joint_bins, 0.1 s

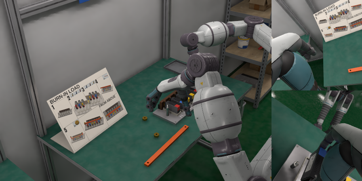R joints 125 61 -94 108 116 -100 -112, 596 -310 131, 19 -6 -98, -93 32 -20, 59, tips 21 4 153, 22 111 155, 9 55 78. L joints 92 71 -14 119 81 -109 34, 566 438 417, 0 0 -100, -100 0 0, 119, tips 21 14 152, 30 -130 154, 6 -130 154. Torso joints 401. Base. Camera 289 1453 1176, 32 -78 -54, -93 -36 -3

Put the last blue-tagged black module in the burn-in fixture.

128 128 128 128 128 128 128 94 128 128 128 128 128 128 128 128 128 128 128 128 128 128 128 128 255 128 128 128 128 128 128 128 128 128 128 128 128 128
